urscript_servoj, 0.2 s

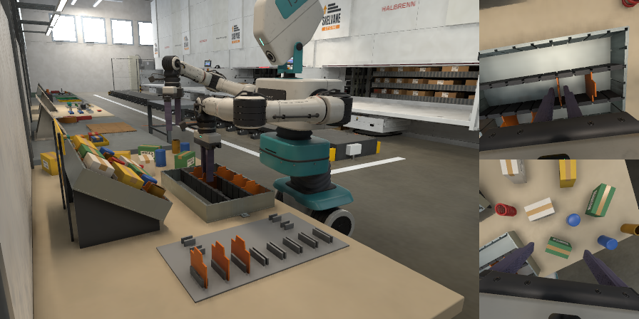R joints 118 68 -99 104 -76 105 -114, 413 -367 1037, 0 0 -100, -50 -87 0, 128. L joints 91 9 -92 99 91 -88 -83, 376 -33 894, 0 0 -100, 11 -99 0, 24. Torso joints 330. Base. Camera 747 1058 1259, -40 -88 -25, -91 41 1
servoj([2.0673, 1.1923, -1.7240, 1.8070, -1.3195, 1.8291, -1.9902]) # right
rq_move(0) # right
servoj([1.5923, 0.1499, -1.5975, 1.7306, 1.5910, -1.5414, -1.4472]) # left
rq_move(207) # left
set_torso([0.330])
set_base([0.000, 0.000, 0.0000])

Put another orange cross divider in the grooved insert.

set_base([0.000, 0.000, 0.0003])
